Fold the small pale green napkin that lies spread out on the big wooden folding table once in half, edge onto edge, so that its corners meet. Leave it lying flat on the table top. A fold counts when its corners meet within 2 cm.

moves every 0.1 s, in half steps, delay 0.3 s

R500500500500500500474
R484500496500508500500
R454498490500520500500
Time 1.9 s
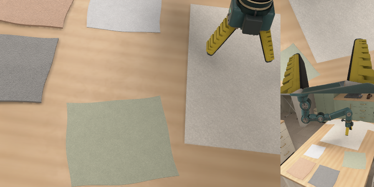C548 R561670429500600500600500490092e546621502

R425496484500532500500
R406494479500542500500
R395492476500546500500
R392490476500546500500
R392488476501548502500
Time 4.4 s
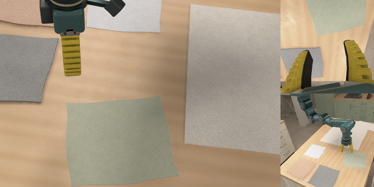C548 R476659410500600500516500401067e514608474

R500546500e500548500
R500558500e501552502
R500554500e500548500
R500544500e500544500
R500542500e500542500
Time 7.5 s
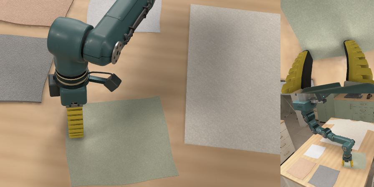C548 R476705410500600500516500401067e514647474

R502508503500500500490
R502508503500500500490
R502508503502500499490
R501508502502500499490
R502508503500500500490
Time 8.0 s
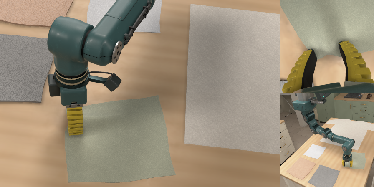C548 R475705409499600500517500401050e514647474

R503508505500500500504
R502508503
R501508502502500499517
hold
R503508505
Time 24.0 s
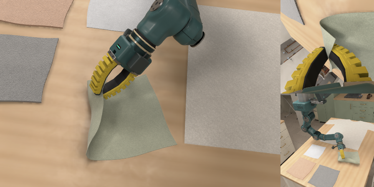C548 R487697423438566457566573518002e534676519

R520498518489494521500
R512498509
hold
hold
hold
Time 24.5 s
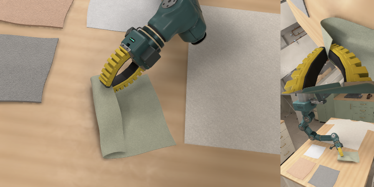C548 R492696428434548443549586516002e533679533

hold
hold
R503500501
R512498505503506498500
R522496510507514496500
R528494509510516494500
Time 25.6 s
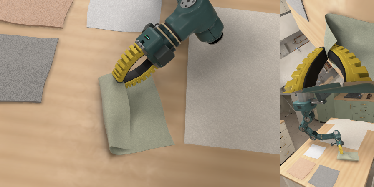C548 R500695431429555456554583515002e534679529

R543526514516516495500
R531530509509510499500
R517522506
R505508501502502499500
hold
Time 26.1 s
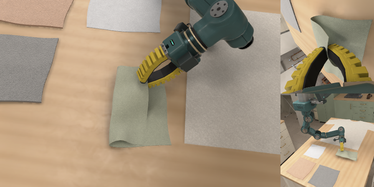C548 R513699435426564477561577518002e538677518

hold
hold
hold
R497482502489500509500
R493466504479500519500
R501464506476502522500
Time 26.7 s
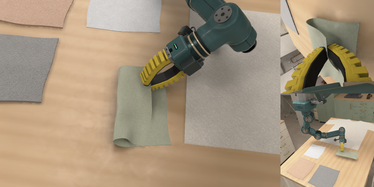C548 R515701435426564479562577518002e539677517

R510468506476502522500
R521478508477502520500
R527488510481504518500
R527496507486504515500
R524502505491502512500
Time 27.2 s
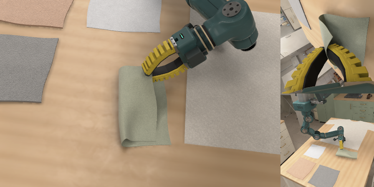C548 R515693436418548470550587503002e538679521

R514502503495502508500
R505500501
hold
hold
hold
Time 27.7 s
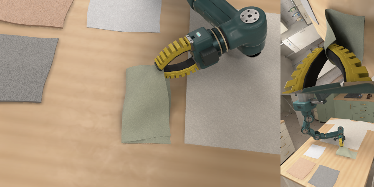C548 R521692438412533467538592491002e539680522

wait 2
R503510501507504491500
R506520499516506484500
R508526498521508481500
R509530499522510478500
R507528500522514478500
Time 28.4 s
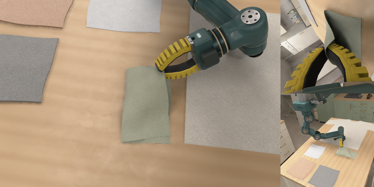C548 R522694438412538470542591493002e539680521

R504522500518514480500
R503514501509510488500
hold
hold
hold
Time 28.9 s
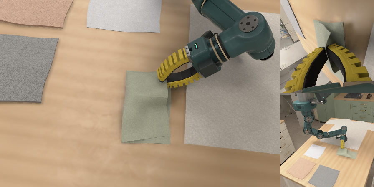C548 R524700438419558488558582504002e543678513

hold
R501502497512510500500
R501504495523520500500
R502502492523520500500
R499502498521518499500
R498500501518514499500
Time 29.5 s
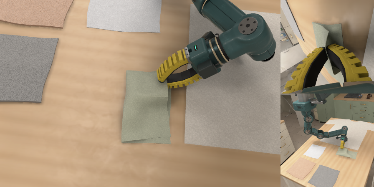C548 R524701438419558494558581505002e545677510

Re508440479
R501502502503502501500
hold
hold
R500496500500500500518
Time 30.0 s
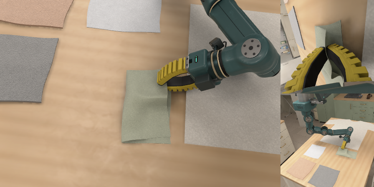C548 R524701437420558515560580510002e548665499

R502492499
R504492500
R507494500
R517492501
R532488499501500497504
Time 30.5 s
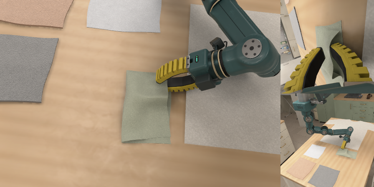C548 R524701437420557516559580510020e549665499

R544482499498500485500
R546474498494502474500
R530482499495502480500
hold
hold
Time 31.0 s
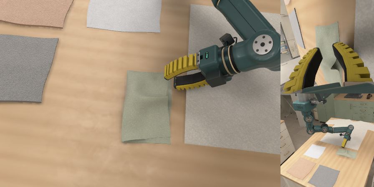C548 R531698437422561515563577510027e551657498

hold
R500498500
R500490500e500474500
R500476500e500462500
R499462498e500456500
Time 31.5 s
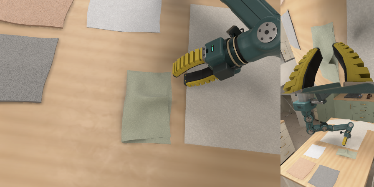C548 R534695437428568514569572507027e551654499

R500454500e500454500
R500444500e500450500
R500446500e500452500
R500454500e500456500
R500458500e500458500
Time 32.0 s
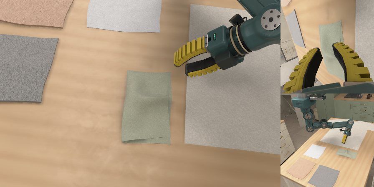C548 R534686437428568514569572507027e551644498

R500462500e500460500
R500472500e500464500
hold
hold
hold
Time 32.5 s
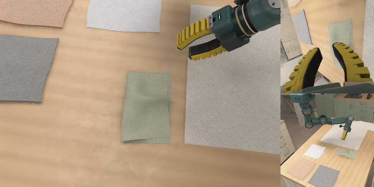C548 R534673437428568514569572507027e551631498

hold
hold
R495502496491518493527e497492488
R489508490480540486500
R484518484470560481500
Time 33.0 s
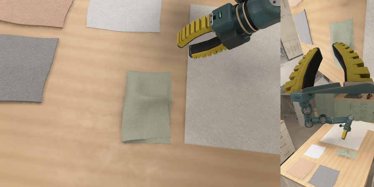C548 R534673437428568514569572507027e551629498

R482528485463572478500
R480532482460576475500
R482538481460576475500
R482544481461576474500
R482546481461576474500
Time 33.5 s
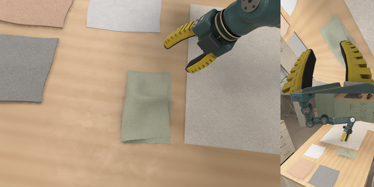C548 R531678434450583526570556455055e548628493

R479550480460576475500
R482550481460574475500
R484544484467560480500
R488532488477542486500
R496516493488522491500
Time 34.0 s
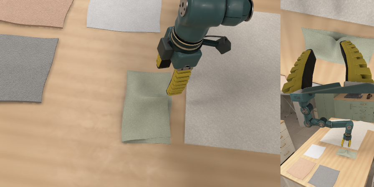C548 R525691428489598513524516404055e539632494

hold
R499500498498500501500
hold
R500504500
R498522497
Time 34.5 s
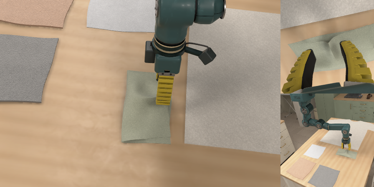C548 R523696426500600501498501400055e535636500

R494538494
R495538496
R500530500
R500520500
R500510500500500500505
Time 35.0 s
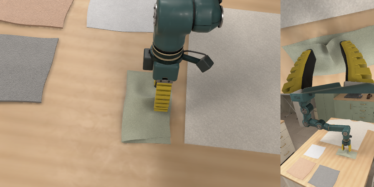C548 R522703425500600501498501400055e535638499

R501506497
R500506496500500500509
R500504496
R500504496500500500506
R499506494
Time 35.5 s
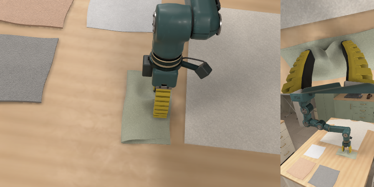C548 R523705425500600500498500400062e535638498

R501504495
R501504497
R500502500
R498490501
R500472500
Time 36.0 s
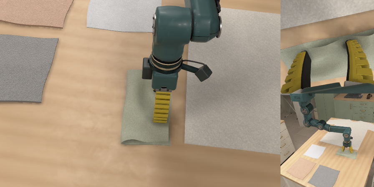C548 R523705423500600500498500400072e535638496

R500444500
R500422500
R500416500
R500424500
R500454500
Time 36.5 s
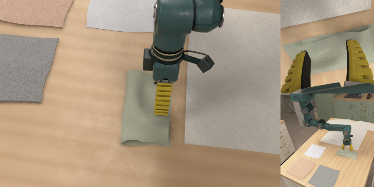C548 R522697423500600500498500400073e535637497

hold
hold
hold
R509534472
R514568445
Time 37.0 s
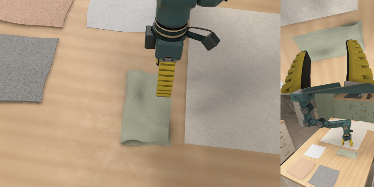C548 R522684423500600500498500400073e535632497

R510572450
R504564472
R501548486
R500530488
R499522491
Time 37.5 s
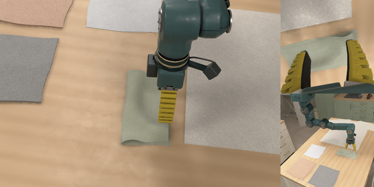C548 R524697414500600501498501400073e536633488

R501520495
R501516497
R500512496
hold
hold
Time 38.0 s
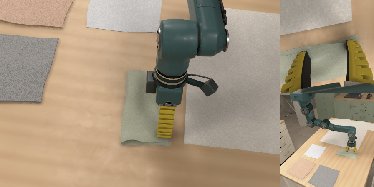C548 R524705412500600501498501400073e536635485

R501502502500500500497
R501502502500500500509
hold
hold
hold
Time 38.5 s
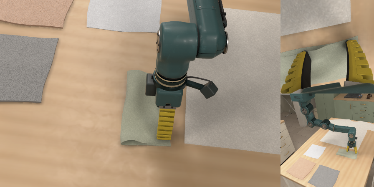C548 R524705411500600500498500400071e536636485

hold
R500504500502500499503
R501506497500500500506
R500506496
hold
hold
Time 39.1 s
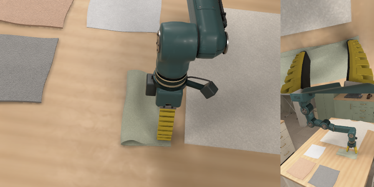C548 R524706411500600500498500400076e536636484

R502502499
R500490500
R500472500
R506442499
R517420497
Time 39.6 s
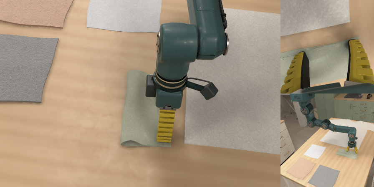C548 R524706411500600500498500400079e536636484

R530412499
R538412498
R546422498
R548438499
R532466499
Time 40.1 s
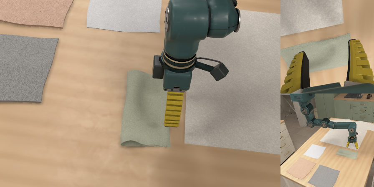C548 R528689411500600499498499400079e537631485

hold
hold
R500500500502500499500
hold
hold
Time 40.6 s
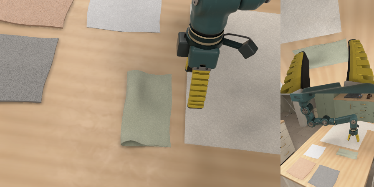C548 R537676411500600500498500400079e541627485

hold
hold
hold
hold
hold
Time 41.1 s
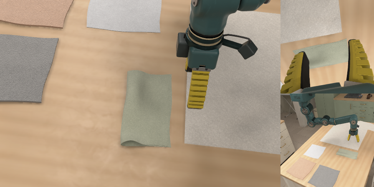C548 R537676411500600501498501400079e541627485

hold
hold
hold
hold
hold
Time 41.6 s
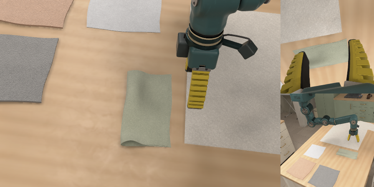C548 R537676411500600500498500400079e541627485

done
